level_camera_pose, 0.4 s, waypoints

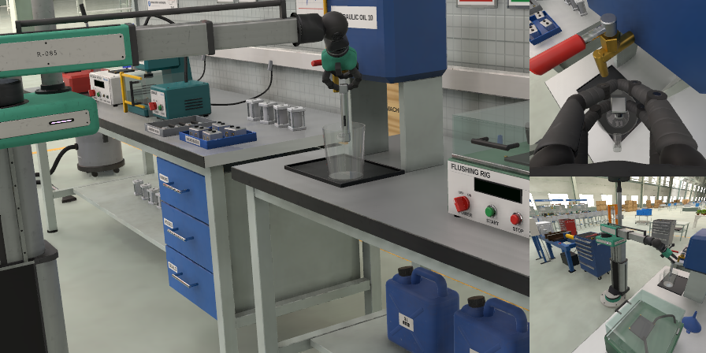R 195 334 2364, 13 67 73, 98 0 -18, 0, tips 18 -5 146, 18 5 146, -18 18 146, -18 -16 146. Camera 610, -2 24 97, 100 7 0
R549584841513567573598500482000t500500500i500500500m500500500r500500500

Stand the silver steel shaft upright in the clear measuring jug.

R549596841513567573598500482000t500522487i500467477m500466482r500534481
